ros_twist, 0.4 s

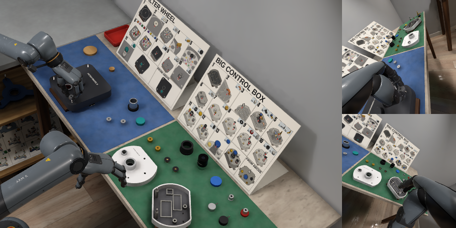R 465 -317 1073, 0 0 -100, 100 0 0, 96, tips 17 -13 122, 29 106 123, 6 107 125, -18 107 121. L 480 187 943, 0 0 -100, -80 60 0, 9, tips 16 -34 123, 25 -61 125, 6 -57 124, -13 -41 61. Base. Camera 291 -1117 2180, 30 64 -71, 93 -35 8

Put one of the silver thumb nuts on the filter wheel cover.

right_twist: {linear: {x: 0.000, y: 0.000, z: 0.000}, angular: {x: 0.00, y: 0.00, z: 0.00}}
right_gripper: {position: 0.096}
right_thumb: {thumb_x: 0.000, thumb_y: 0.000, thumb_z: 0.000}
right_index: {index_x: 0.000, index_y: 0.000, index_z: 0.000}
right_middle: {middle_x: 0.000, middle_y: 0.000, middle_z: 0.000}
right_ring: {ring_x: 0.000, ring_y: 0.000, ring_z: 0.000}
left_twist: {linear: {x: 0.001, y: -0.001, z: -0.007}, angular: {x: 0.00, y: 0.00, z: 0.00}}
left_gripper: {position: 0.000}
left_thumb: {thumb_x: 0.000, thumb_y: 0.000, thumb_z: 0.000}
left_index: {index_x: 0.000, index_y: 0.000, index_z: 0.000}
left_middle: {middle_x: 0.000, middle_y: 0.000, middle_z: 0.000}
left_ring: {ring_x: 0.000, ring_y: 0.000, ring_z: -0.003}
cmd_vel: {linear: {x: 0.000, y: 0.000}, angular: {z: 0.000}}
